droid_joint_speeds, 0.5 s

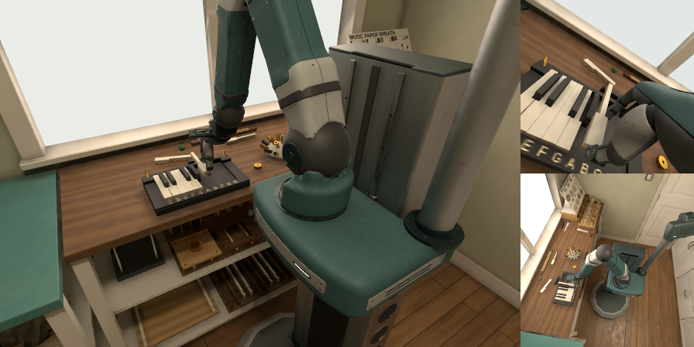R joints 86 23 140 -21 17, 117 -422 94, 18 -1 -98, -16 -99 -2, 31, tips 16 15 124, 15 77 125, 7 44 63. Torso joints 648. Base. Camera 378 355 574, -42 -73 -54, -86 50 0

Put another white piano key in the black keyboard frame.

[0.00, 0.10, -0.01, -0.09, 0.01, 0.83, 0.000, 0.000, 0.000, 0.000, 0.000, 0.000, 0.000, 0.000, 0.000, 0.000, 0.000, 0.000, 0.000]
